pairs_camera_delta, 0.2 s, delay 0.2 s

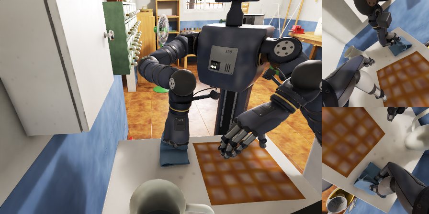R 52 114 637, -14 44 89, 5 90 -44, 0, tips 16 32 126, 17 49 125, 6 45 63, -10 43 56, -22 42 51. L 219 105 495, -2 88 47, 99 -6 16, 96, tips 15 12 123, 21 -106 124, 4 -106 125, -13 -107 122, -28 -104 102. Camera 1321, -2 -88 -48

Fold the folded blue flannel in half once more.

R: position x=+0 y=+4 z=-4 rotation rx=+1.4 ry=-0.2 rz=+0.2 thumb thumb_x=+1 thumb_y=+23 thumb_z=-8 index index_x=+4 index_y=-18 index_z=-8 middle middle_x=+0 middle_y=-1 middle_z=+1 ring ring_x=+0 ring_y=+0 ring_z=+0 little little_x=+1 little_y=-1 little_z=+1 | L: position x=+0 y=+0 z=+0
